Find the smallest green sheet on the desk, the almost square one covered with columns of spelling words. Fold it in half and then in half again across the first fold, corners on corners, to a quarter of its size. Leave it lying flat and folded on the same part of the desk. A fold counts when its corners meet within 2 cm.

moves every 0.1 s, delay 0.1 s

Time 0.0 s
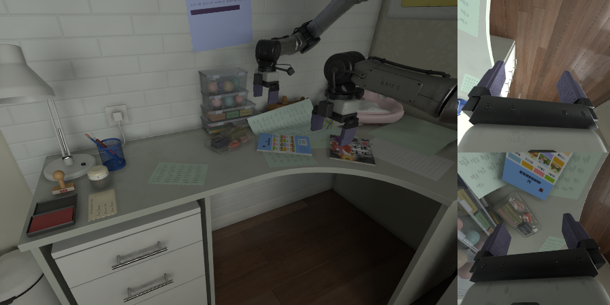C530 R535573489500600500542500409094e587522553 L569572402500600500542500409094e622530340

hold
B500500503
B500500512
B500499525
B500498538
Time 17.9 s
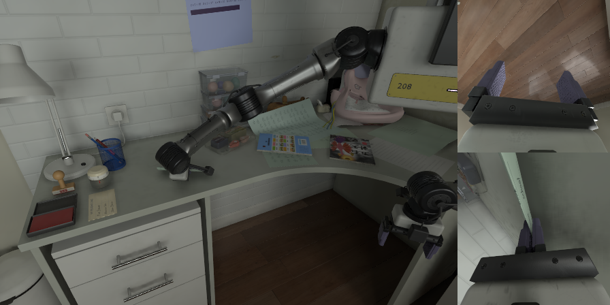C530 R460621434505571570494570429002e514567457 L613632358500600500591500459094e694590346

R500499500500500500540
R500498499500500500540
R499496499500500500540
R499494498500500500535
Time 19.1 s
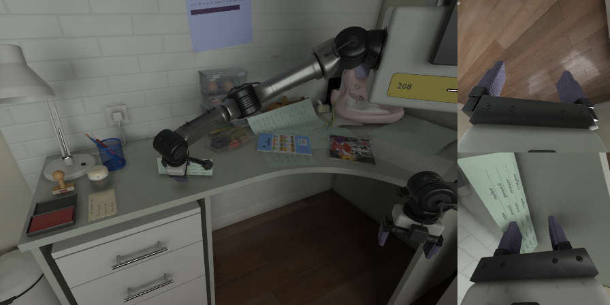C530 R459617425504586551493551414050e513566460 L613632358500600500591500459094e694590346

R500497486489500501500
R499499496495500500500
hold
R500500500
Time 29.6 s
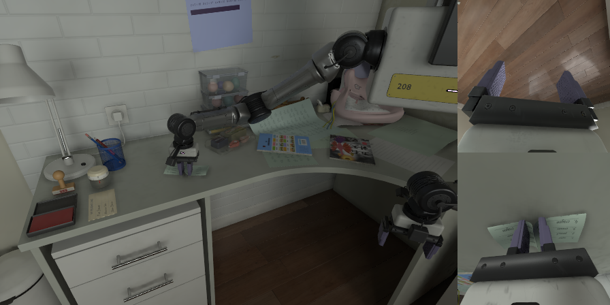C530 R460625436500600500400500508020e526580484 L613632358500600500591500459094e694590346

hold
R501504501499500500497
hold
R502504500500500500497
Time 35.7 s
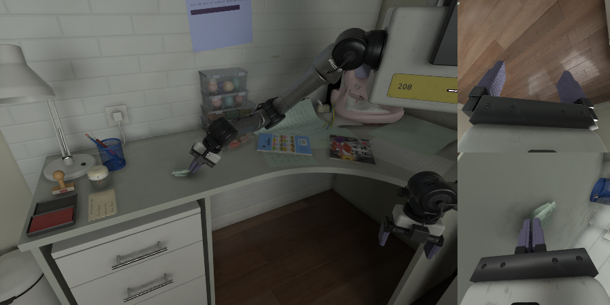C530 R467619432441581504419441506003e543591495 L614632358500600500591500459094e694590346

R507505499499500483500
R505504500499500484500
R502502500499500489500
R501501500
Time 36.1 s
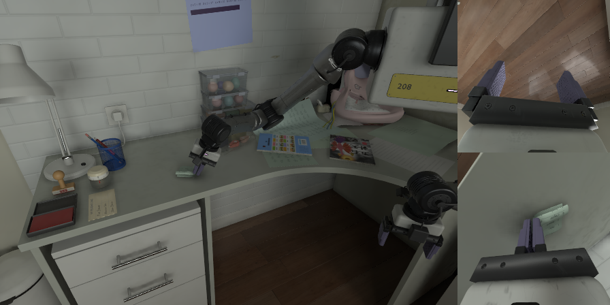C530 R470621432462592502408461507003e541591492 L613632358500600500591500459094e694590346

hold
hold
hold
R502501500500500495540e496497499
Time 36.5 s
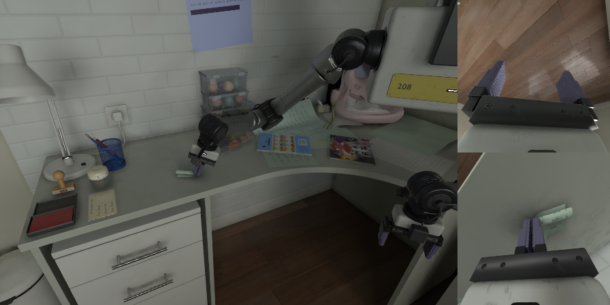C530 R470621432465594502407465507003e540591491 L613632358500600500591500459094e694590346

R505502500500500489540e493496497
R507502499499500485540e492496493
R508502499499500484540
R509502499499500483532
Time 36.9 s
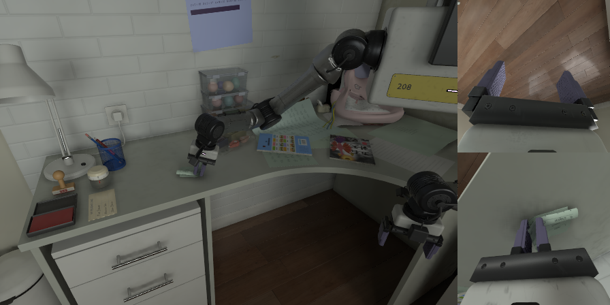C530 R472622432477597501403477507016e538589490 L613632358500600500591500459094e694590346

R508502500499500483500
R506501500499500483500
R504501500499500483500e487491493
R502501499499500484500e484485497
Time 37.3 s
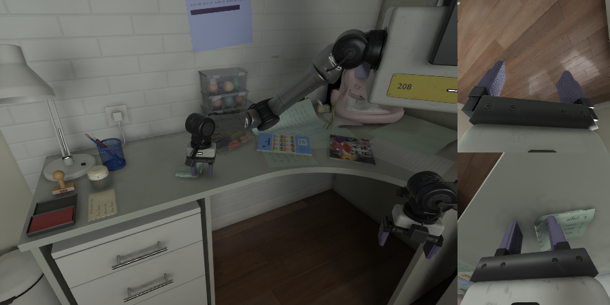C530 R475623432502600500400502507048e535589485 L613632358500600500591500459094e694590346

R500500500499500486500e484484498
R500500500499500492500
hold
R501501500500500499500
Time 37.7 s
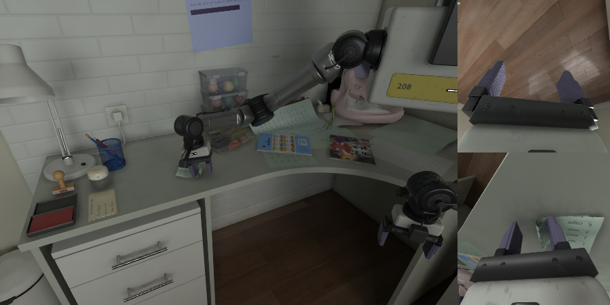C530 R475623432520598498402520507048e529583484 L613632358500600500591500459094e694590346

hold
hold
R503501500e499497505
R506501500e499496508
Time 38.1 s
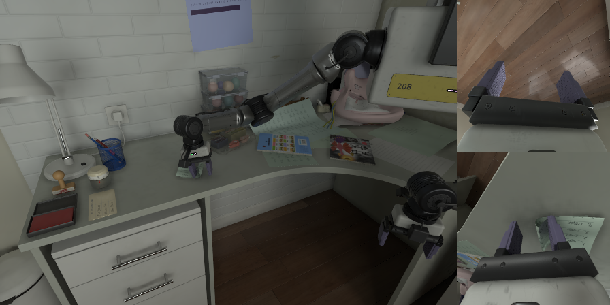C530 R475623432521598498402521507048e529583484 L613632358500600500591500459094e694590346

R507502500e500496509
R508502500e501497508
R509502500
R510501500
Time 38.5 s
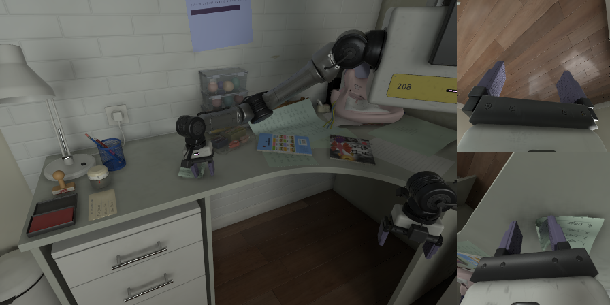C530 R478623432520598498402521507048e529581487 L613632358500600500591500459094e694590346

R507501500
hold
hold
hold
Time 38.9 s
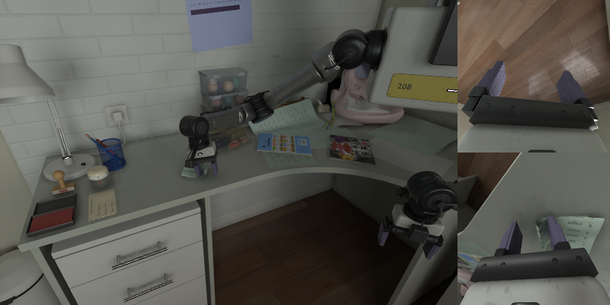C530 R480623431520598498402521507048e530582489 L613632358500600500591500459094e694590346

R498502500500500505460
R495502500501500509460
R493502500501500512460
R491501500501500512500
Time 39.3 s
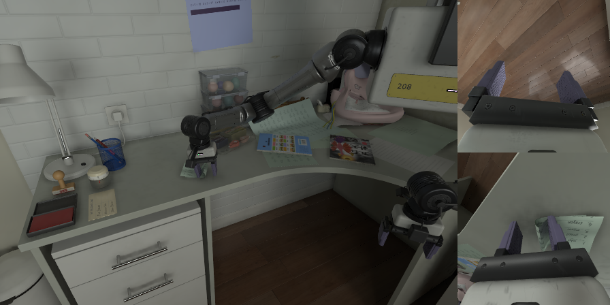C530 R479623432514599499401514507048e530582490 L613632358500600500591500459094e694590346

R491501501500500509500
R492501501500500506468
R494501500
R497501500
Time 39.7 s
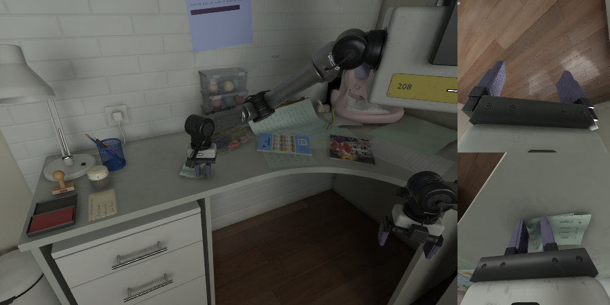C530 R476624432501600500400501507020e531582491 L613632358500600500591500459094e694590346

R499502500
R500504500
hold
hold
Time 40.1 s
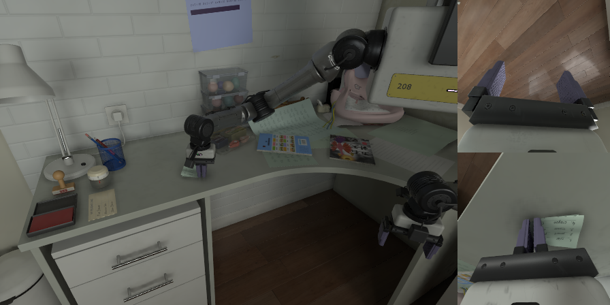C530 R475624432500600500400500507006e531582491 L613632358500600500591500459094e694590346

hold
R501503500499500494540
R502502500499500489500
R502501500499500486500
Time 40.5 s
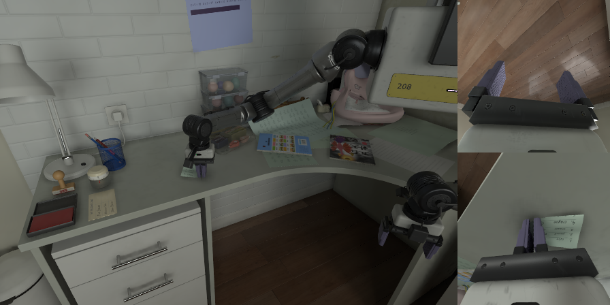C530 R475624432505600499400505508006e531582490 L613632358500600500591500459094e694590346

R502499500498500485500
R500497500494500486500
R499496501490500488500e495494500
R499496501486501490500e497493508
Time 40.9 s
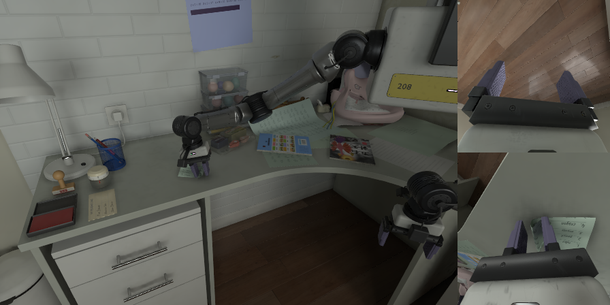C530 R475623432524597493403525507033e528581486 L613632358500600500591500459094e694590346

R500497502484502492500e502498509
R500499502483502494500
R501500502483501495500
R502501503489494496500
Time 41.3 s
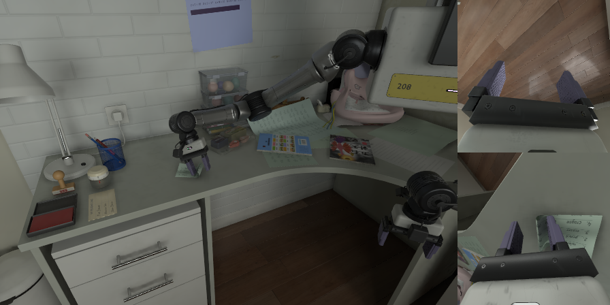C530 R474621432533590472406535502045e528580488 L613632358500600500591500459094e694590346

R504502504496486498500e493491501
R504503504500481499500e487483502
R504503504500480499500e487483500
R504503505500479498500e486482498
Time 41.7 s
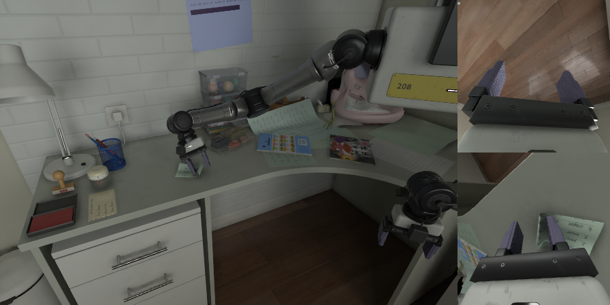C530 R475620434541587474409537481045e526577489 L613633358500600500591500459094e694590346

R504503504500479498500e487483496
R503503505500480499500e488485496
R503503505500480499500e489484496
R503503506500480499500e490486495
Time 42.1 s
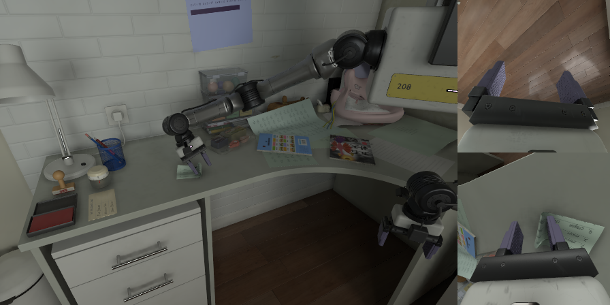C530 R475620436547587487418538456045e521570489 L613632358500600500591500459094e694590346

R502503505501480499500e490487493
R502503505501480499500e490487493
R502503505501479499500
R501503506500479499500
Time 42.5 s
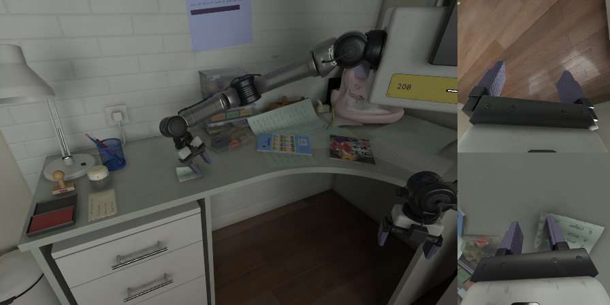C530 R475620438549587501434538435045e516563486 L613632358500600500591500459094e694590346

R501503505501480499500e493490492
R501503505501480499500e493490493
R500503505501479499500
R500503505501479499500
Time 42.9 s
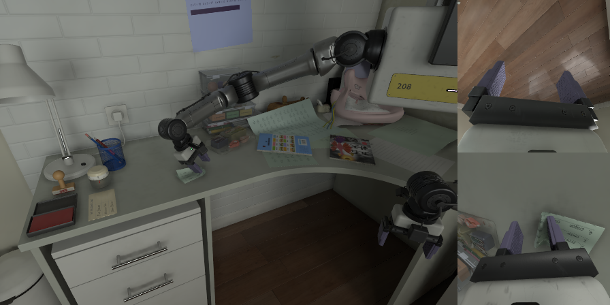C530 R475620440548587516455539419045e514559484 L613632358500600500591500459094e694590346

R500503505501480499500
R500503505501480499500
R499503504501479499500
R499503504501479500500
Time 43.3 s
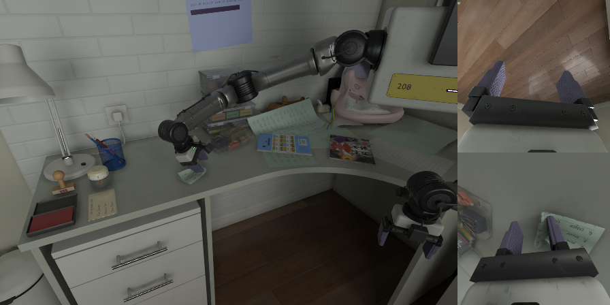C530 R474620442542586529480540410045e513559482 L613632358500600500591500459094e694590346

R499503504501481500500
R500503503501488500500
R501503501501495499500
hold
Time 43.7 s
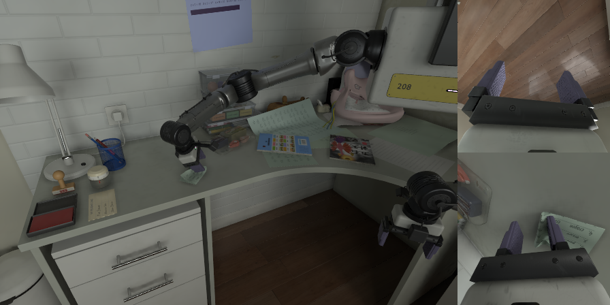C530 R473620443534586538500541409045e512558481 L613632358500600500591500459094e694590346

hold
R503503499501507500500e499498499
R505503498501515500500e498495500
R506503497500518503500
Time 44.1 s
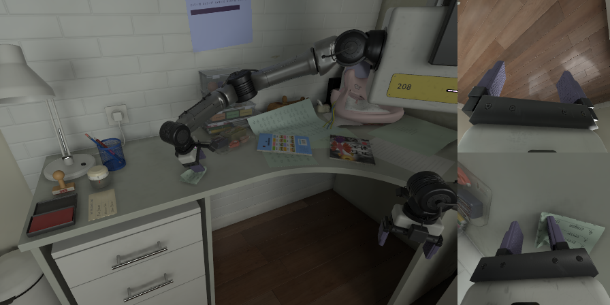C530 R473620442537586536494541409045e512557481 L613632358500600500591500459094e694590346

R505502498500516506500
R505501499501510511500
R504500499502505514500
R502498499502501515500
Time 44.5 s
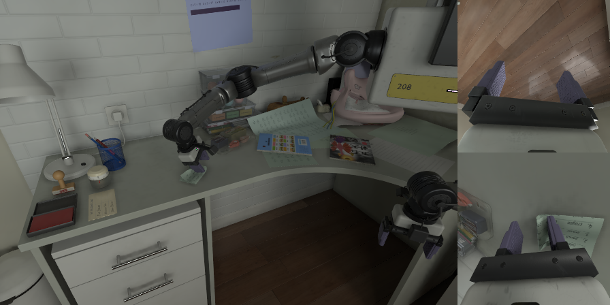C530 R475620441533589530473540412046e511554484 L613632358500600500591500459094e694590346

R502497499502498514500
R501497500502497511500
R501497500502498508500
hold
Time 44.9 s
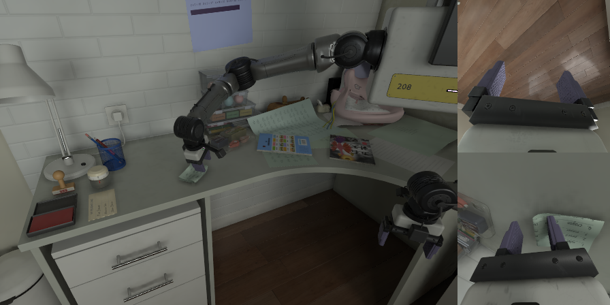C530 R475619441516593534467537413046e511548489 L613632358500600500591500459094e694590346

hold
hold
hold
R498500497505500499471
R497500494509501497500
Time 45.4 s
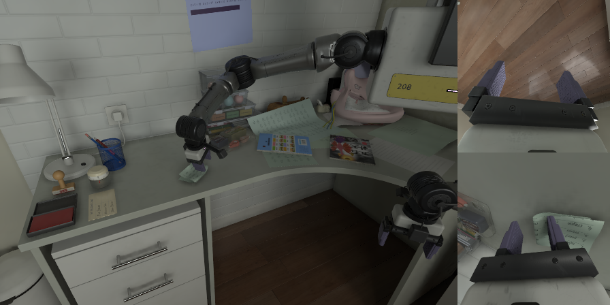C530 R476619441514593534467537413046e511547490 L613632358500600500591500459094e694590346

R498502491507501497500
R498503491502502499500
R498504495495502502500
R498504498490502504500
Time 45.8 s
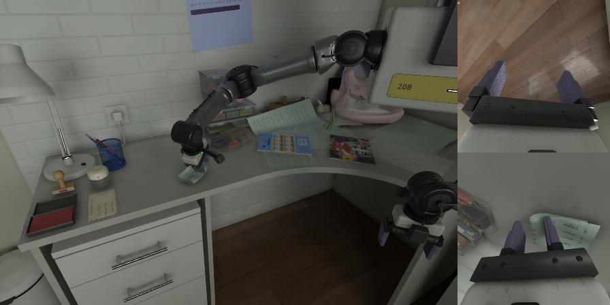C530 R474619438517589541467545417031e511554483 L613632358500600500591500459094e694590346

R499504502489502505500
R501504504490503505500
R502504505490502504500
R502505505489501504500
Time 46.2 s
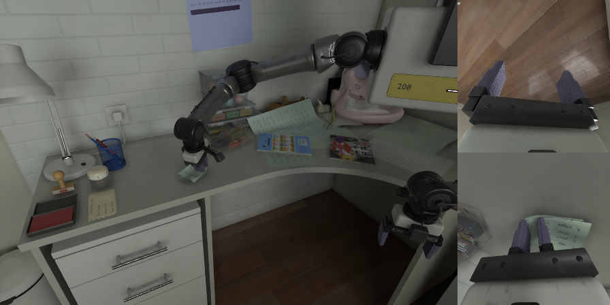C530 R474621439512595528461531413017e511549489 L613632358500600500591500459094e694590346

R501506505488500505500
R501506504487500506500e491449501
R502507502486500506500e488438486
R501506501487500505500e490445479
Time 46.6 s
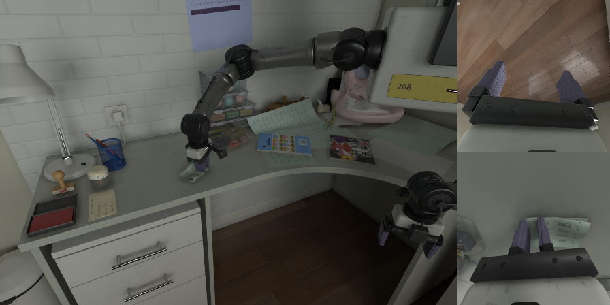C530 R475623440505599512459513410017e510534494 L613632358500600500591500459094e694590346

R500505501492500503500e495469486
R501503501e498489493
hold
hold
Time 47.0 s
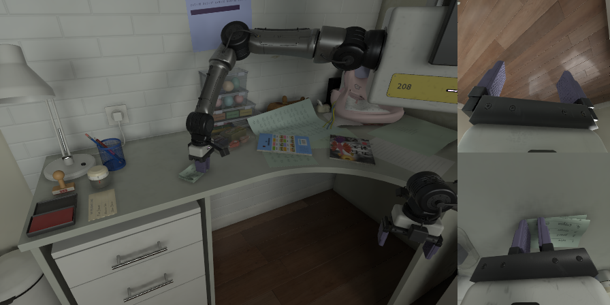C530 R475624441500600500459500409017e507519487 L613633358500600500591500459094e694590346

R501502498493500502520
R499500495487500505500
R498499495488500505500
R499501496495500502500
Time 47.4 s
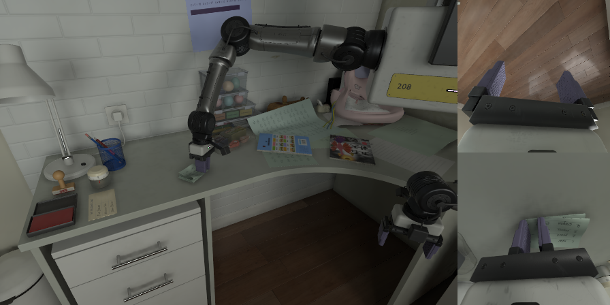C530 R474624440496600491459490409017e507515486 L613632358500600500591500459094e694590346

R500503496505500497500
R500504498512500494500
R500502500513500492500
R499500502510500492500e510551522
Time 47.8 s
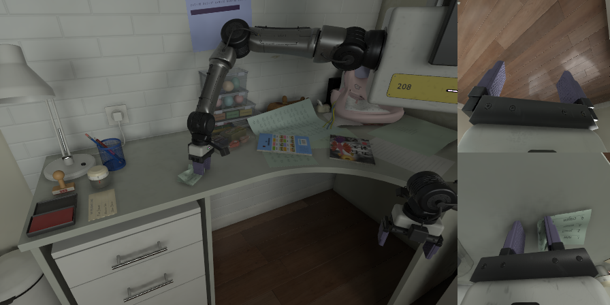C530 R474624438498600494459494409037e507520488 L613632358500600500591500459094e694590346

R500499502507500492500
R500499500507500492500
R500499500506500491500
R501499500505500490500
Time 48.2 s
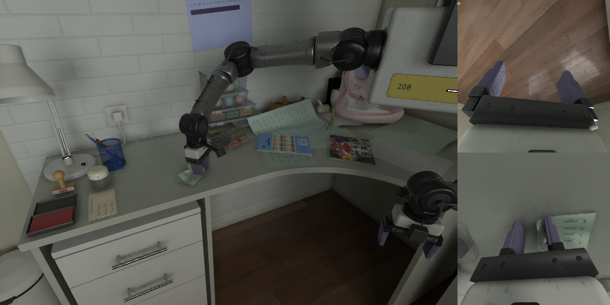C530 R474623439509599506459510409037e510537494 L613632358500600500591500459094e694590346

R501499500504500490500
R501499500504500490500
R501500500504500490500
R500500500504499490500
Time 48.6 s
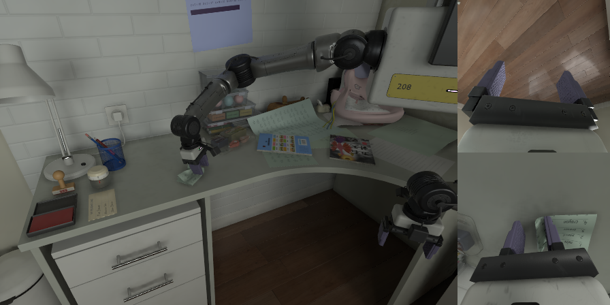C530 R473622438523597512461520410037e511547491 L613632358500600500591500459094e694590346

R500500500504499490500
R501500500505500490500
R500500499504500489500
R500500499503500489500
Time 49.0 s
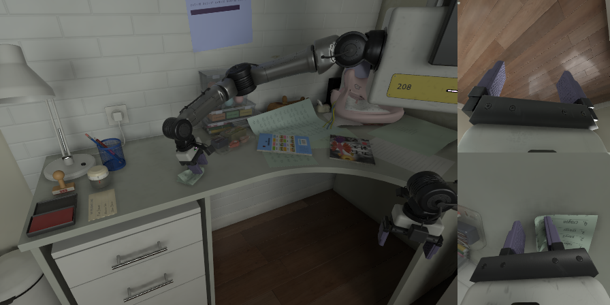C530 R473621438536592517465530411037e511553486 L613632358500600500591500459094e694590346

R500500500502501488500
R500500500502499489500
R500501501503493492500
R499501502503486495500
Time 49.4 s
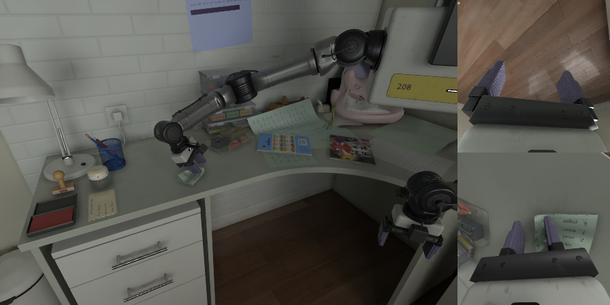C530 R472620438550584519470538412036e511558478 L613632358500600500591500459094e694590346

R499502503502482497500
R499503503501481499500
R499503503500481500500
R499503503500481500500
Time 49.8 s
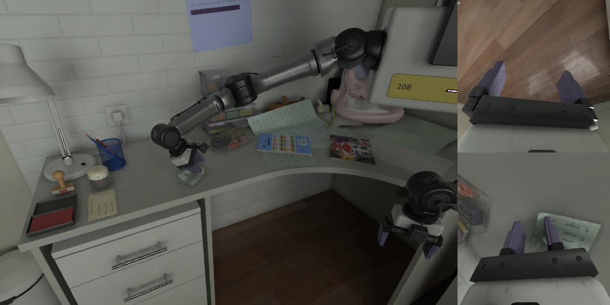C530 R471620439548582532491541409036e511559473 L613632358500600500591500459094e694590346

R499503503500480500500
R499503502501480500500
R499503502501481500500
R498503502500481500500
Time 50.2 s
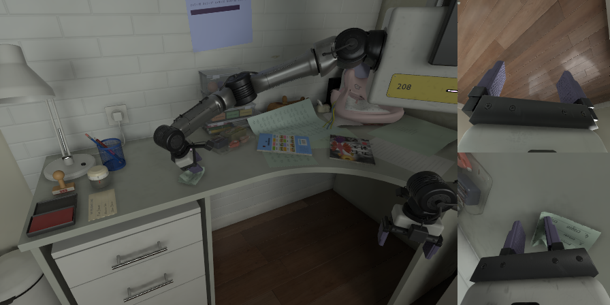C530 R470620440538582544516540410036e510558473 L613632358500600500591500459094e694590346

R498503502500481500500
R498503502500481500500
R498503501500481500500
R497503501500481500500
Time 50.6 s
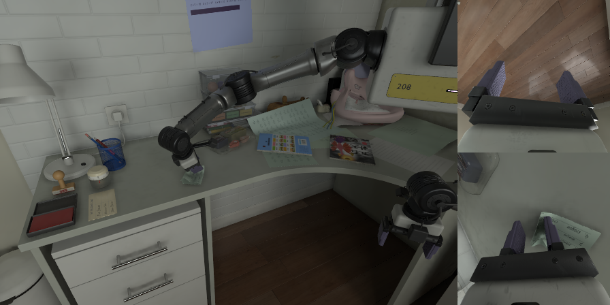C530 R469620441525582552539540417036e510557474 L613632358500600500591500459094e694590346

R497503501501480500500
R497503501501480500500
R497503500500481500500
R497503500500481500500
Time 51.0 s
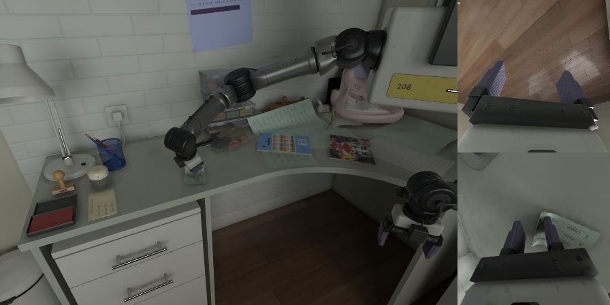C530 R467620441510582557560541431036e510555476 L613632358500600500591500459094e694590346

R498503500500481500500
R498503500500481500500
R497503500500481500500
R497503499500482500500
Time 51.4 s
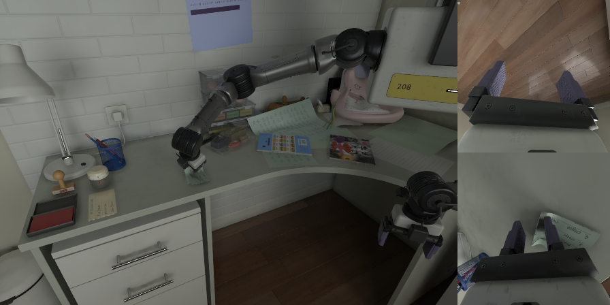C530 R466620441495582557576540448036e509552479 L613632358500600500591500459094e694590346

R499503499500488500500
R500503500
hold
hold
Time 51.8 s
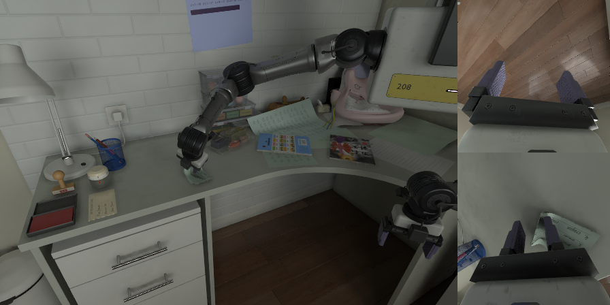C530 R465620441486582556583540462036e509550480 L613632358500600500591500459094e694590346

R501501501497499501500
R501499502492500502500
R501497503488500502500
R500495502485501501500
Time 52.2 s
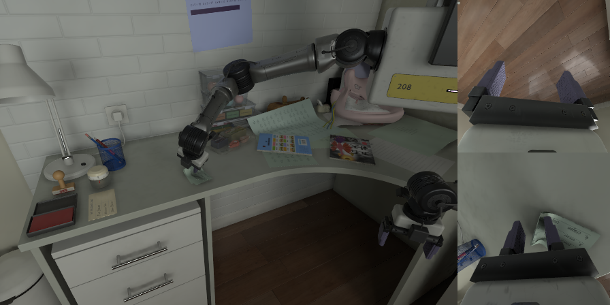C530 R465620441485584551583540460037e509548483 L613632358500600500591500459094e694590346

R499493502483500500500
R499491501482499498500
R499490501482497496500
R499490500482495494500
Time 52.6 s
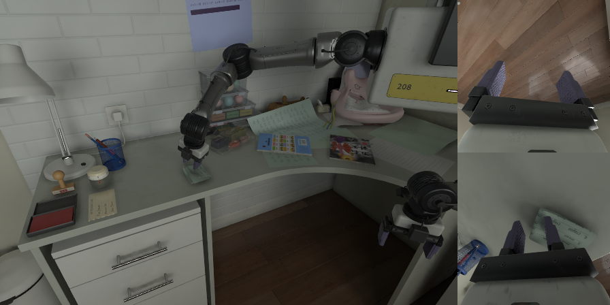C530 R465617442484594531583530452037e508534490 L613632358500600500591500459094e694590346

R497491500483492493500
R497492500485490493500
R498494500491493496500
hold
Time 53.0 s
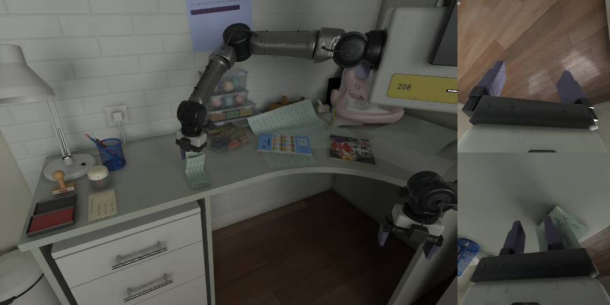C530 R464613442491599506589511456037e508520492 L613632358500600500591500459094e694590346

hold
hold
R502501499500493499476
R504501498499486498500
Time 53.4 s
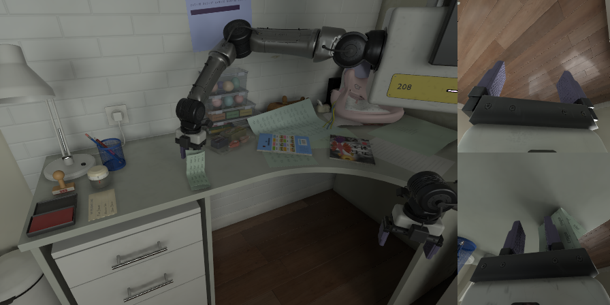C530 R464613442492600503590509458037e508518492 L613632358500600500591500459094e694590346

R503500499499483498500
R501498500500483498500
R499497499500483498500
R498496499500483498500
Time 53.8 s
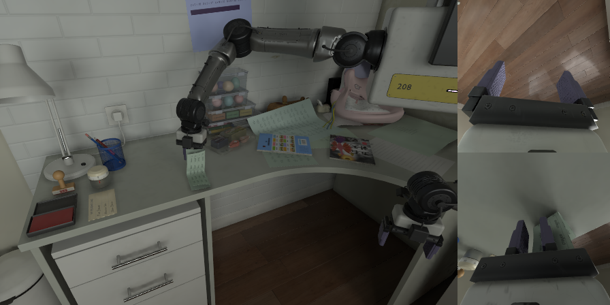C530 R465613442494600501598506479019e508517492 L613632358500600500591500459094e694590346

R498497499500483498500
R498497499500483498500
R498498498500483498500
R497499498500483498500
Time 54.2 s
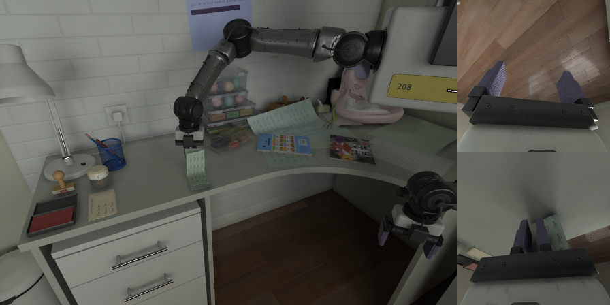C530 R464611441497600500600503503013e508518492 L613632358500600500591500459094e694590346

R498501498500483498500
R498501498500485498500
R499500498500490499500
hold
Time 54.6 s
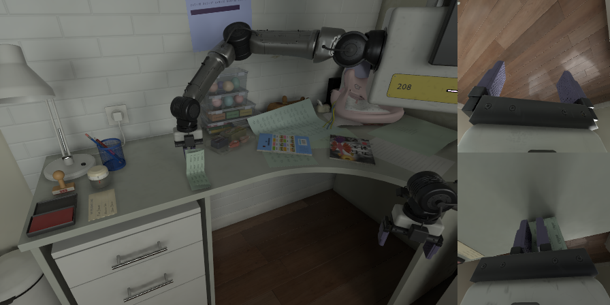C530 R463611440500600500596500527013e508520492 L613632358500600500591500459094e694590346

hold
hold
R501499497
R502498494
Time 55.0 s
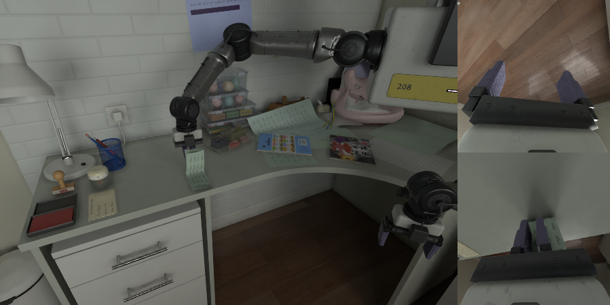C530 R463611440500600500595500530013e508520492 L613632358500600500591500459094e694590346

R503498490
R504500488
R505503486
R505505486
